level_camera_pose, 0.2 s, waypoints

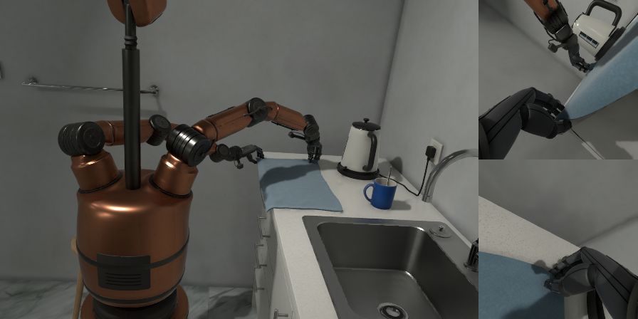R 380 665 1812, 0 100 0, 58 0 82, 7, tips 13 27 105, 18 46 106, 4 46 106, -10 46 102. L 140 680 1805, 58 71 40, -59 71 -40, 18, tips 13 -27 105, 18 -59 106, 3 -57 107, -10 -54 102. Camera 1590, 3 35 93, 100 -7 0
R595666703500600500558500582007t500500500i500500500m500500500r500500500 L535670701558571540441571460018t500500500i500500500m500500500r500500500

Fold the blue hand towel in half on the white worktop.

R595666703500600500558499582000t499508499i500494499m500494500r500495500 L535671701558571540441570460001t500496500i500503499m500502499r500504500
